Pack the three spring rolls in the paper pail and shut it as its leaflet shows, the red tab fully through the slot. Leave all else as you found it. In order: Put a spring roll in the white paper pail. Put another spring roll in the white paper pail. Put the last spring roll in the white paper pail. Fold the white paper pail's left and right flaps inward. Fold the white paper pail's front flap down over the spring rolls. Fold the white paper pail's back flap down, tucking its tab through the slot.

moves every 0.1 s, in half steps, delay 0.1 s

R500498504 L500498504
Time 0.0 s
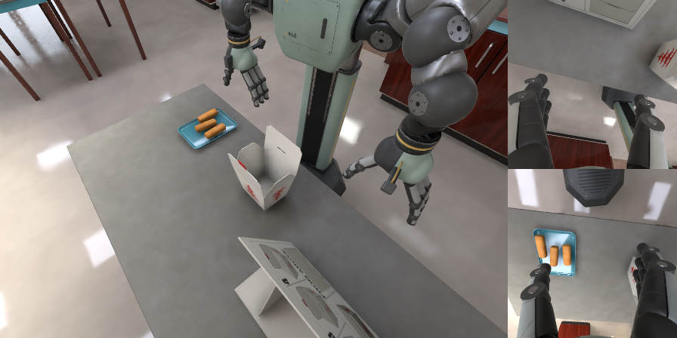C552 R485621425500600500576500435126t500425645i523574647m500574647r477574647e438542481 L560616324500600500424500565126t500576645i523426647m500426647r477426647e608524382

R496500504t500503500i500497500m500497500r500497500
R490504505t500506502i500497501m500497501r500497501e498496506
R484510505t500501500i500499500m500499500r500499500e499488514
R479512508t500502500i500497500m500497500r500497500e500484520
R470514506t500505499i500494499m500494499r500494499e500484522
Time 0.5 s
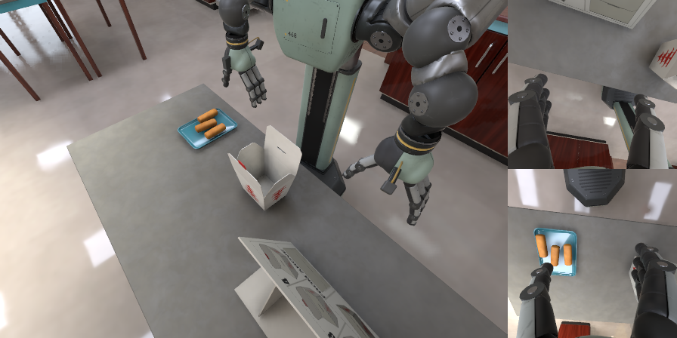C552 R483622425500600500576500435125t500428646i523571647m500571647r477571647e438541482 L560616324500600500424500565126t500576645i523426647m500426647r477426647e608524382

R464516507t500509499i500491499m500491499r500491499e500484522
R462516505t500510499i500490499m500490499r500490499e500486520
R462518507t500509500i500490500m500490500r500490500e500486520
R464520507t500507500i500489500m500489500r500489500e497494516
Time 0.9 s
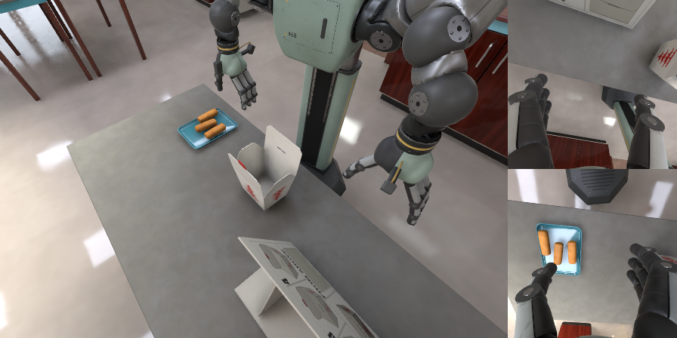C552 R476626425500600500576500435108t500436645i523562647m500562647r477562647e438537487 L560616324500600500424500565126t500576645i523426647m500426647r477426647e608524382

R465518509t500506499i500489500m500489500r500489500
R465518509t500506499i500488500m500488500r500488500
R465522509t500507499i500489500m500489500r500489500
R466524507500502500500t500508500i500488500m500488500r500488500
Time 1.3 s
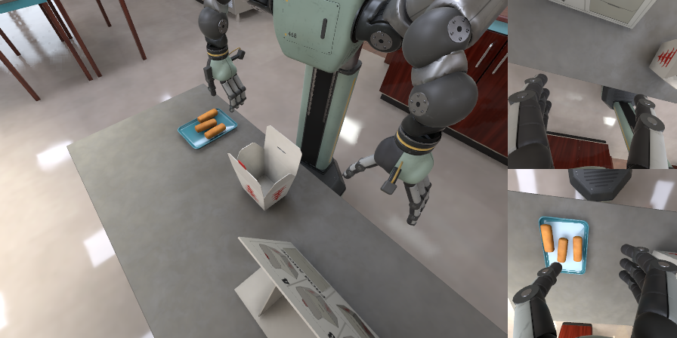C552 R467631427500600500576500435085t500444645i523547646m500547646r477547646e435539492 L560616324500600500424500565126t500576645i523426647m500426647r477426647e608524382

R468526506500506500500t500509500i500488500m500488500r500488500
R472526506498508500500t500510500i500488500m500488500r500488500
R474528506498508502500t500510500i500488500m500488500r500488500
R476528506500510502500t500510500i500495500m500495500r500495500
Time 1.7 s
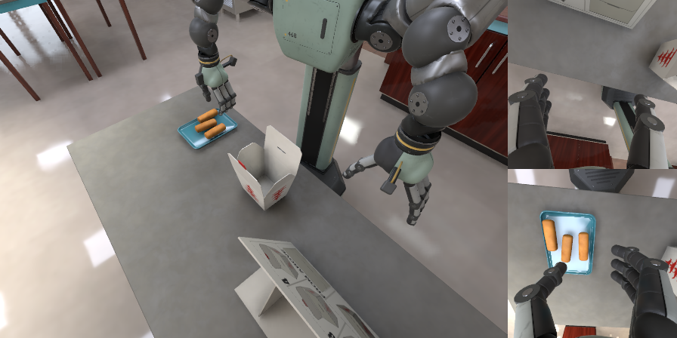C552 R461636427500600500573500432065t500452645i523535647m500535647r477535647e433542493 L560616324500600500424500565126t500576645i523426647m500426647r477426647e608524382

R478528504500510500500t500510500i500495500m500495500r500495500
R478530504500510500500t500511500 L500498502
R478532504498510500500t500512500e492516499
R482532503498508500500t500507499i500495499m500495499r500495499
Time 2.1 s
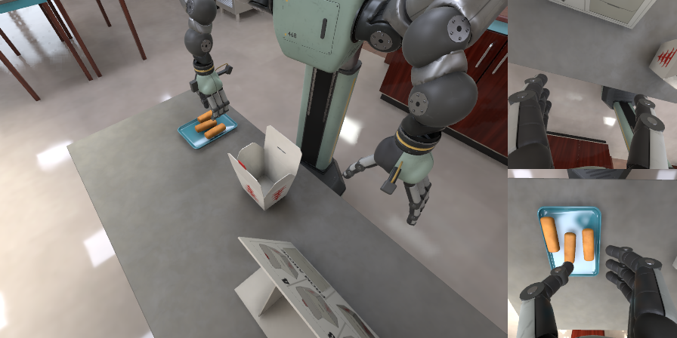C552 R455643428500600500567500426045t500465645i523527647m500527647r477527647e430546493 L560616324500600500424500565126t500576645i523426647m500426647r477426647e608524382

R486534503t500501500i500499500m500499500r500499500
R494534502500502500500t500501500
R496534502t500503500i500499500m500499500r500499500
R498526504t500512497i500495499m500495499r500495499
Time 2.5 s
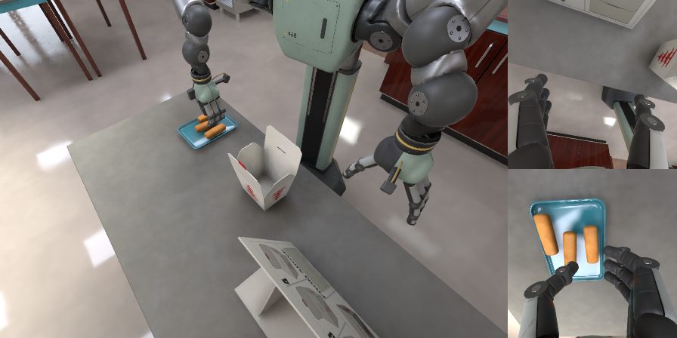C552 R453650428500600500565500424039t500469645i523525646m500525646r477525646e429550492 L560616324500600500424500565126t500576645i523426647m500426647r477426647e608524382

R500518506t500501500i500501500m500501500r500501500
R502510506t500500501
hold
R500500502
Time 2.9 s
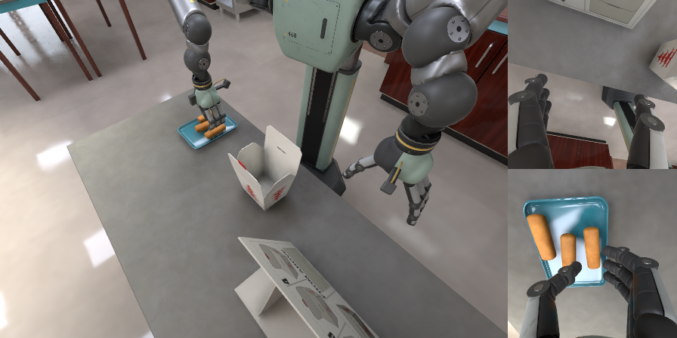C552 R453655428500600500565500424034t500473645i523525646m500525646r477525646e428552491 L560616324500600500424500565126t500576645i523426647m500426647r477426647e608524382

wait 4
R500498504
hold
R500498504
hold
hold
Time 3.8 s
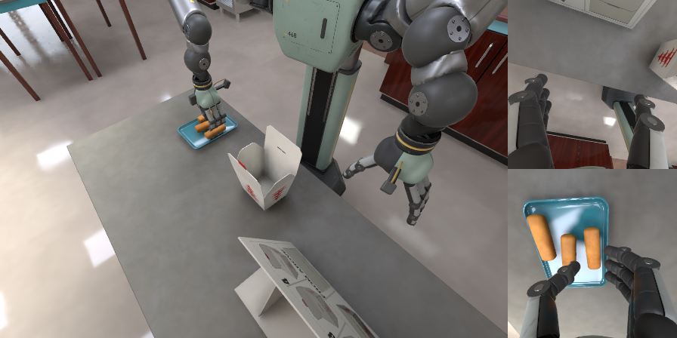C552 R453655428500600500565500424036t500472645i523526646m500526646r477526646e428552491 L560616324500600500424500565126t500576645i523426647m500426647r477426647e608524382

hold
R502502502
R504504502i500499500m500499500r500499500
R504508502
R504510504
R504510504t500501499
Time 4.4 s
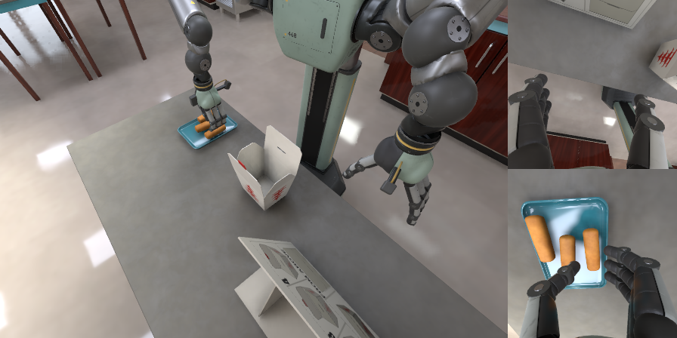C552 R453656428500600500565500424036t500472645i523525646m500525646r477525646e427553491 L560616324500600500424500565126t500576645i523426647m500426647r477426647e608524382

R504508504
R506508504
R506508504t500501500
R504510504
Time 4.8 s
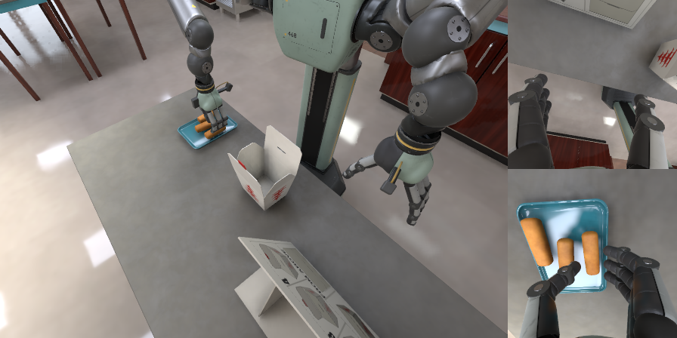C552 R455658428500600500565500424034t500473644i523525646m500525646r477525646e427555490 L560616324500600500424500565126t500576645i523426647m500426647r477426647e608524382

R502510504
R500512504
R500510504
R500510504
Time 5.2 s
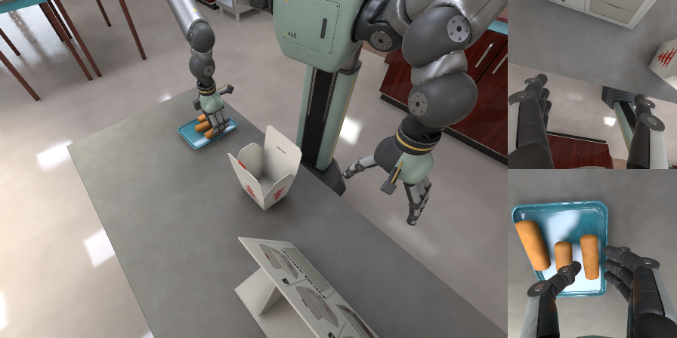C552 R455661429500600500565500424034t500474645i523525646m500525646r477525646e427556489 L560616324500600500424500565126t500576645i523426647m500426647r477426647e608524382

R500510504e502504494
R500512504e502502494
R502512502
R502512502
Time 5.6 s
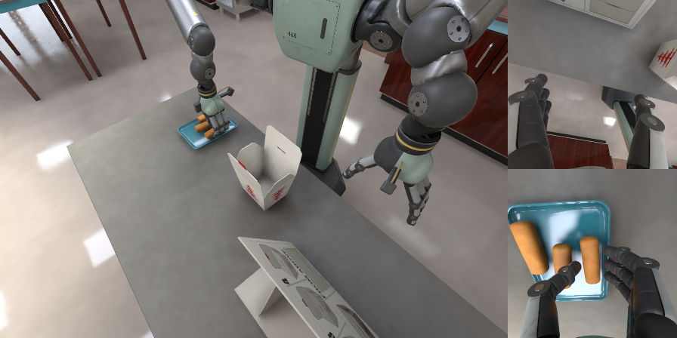C552 R455663429500600500565500424034t500474645i523525646m500525646r477525646e427557488 L560616324500600500424500565126t500576645i523426647m500426647r477426647e608524382

R500510502
R498508502
hold
R500498502
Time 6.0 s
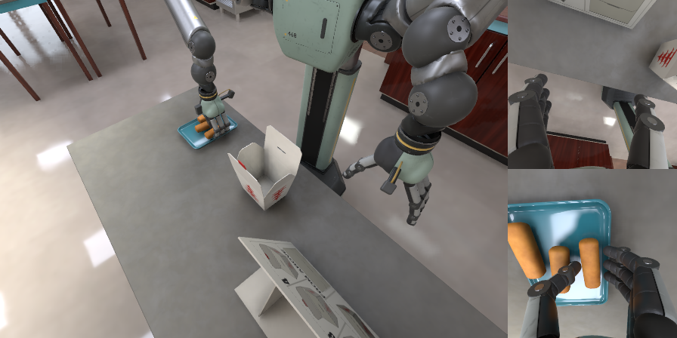C552 R455665429500600500565500424033t500474645i523525646m500525646r477525646e427558488 L560616324500600500424500565126t500576645i523426647m500426647r477426647e608524382

Rr500500501
hold
hold
hold
